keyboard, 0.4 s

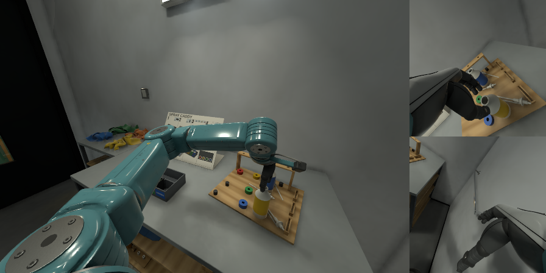R 405 140 -315, 0 100 0, 82 0 57, 96, tips 15 -12 123, 21 106 124, 4 106 125. L 199 307 376, 0 100 0, -54 0 -84, 40, tips 15 -20 124, 23 -74 125, 7 -74 125. Base. Head 55 21. Camera 451, 0 35 94, 100 0 0

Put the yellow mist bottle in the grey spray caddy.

L> f17
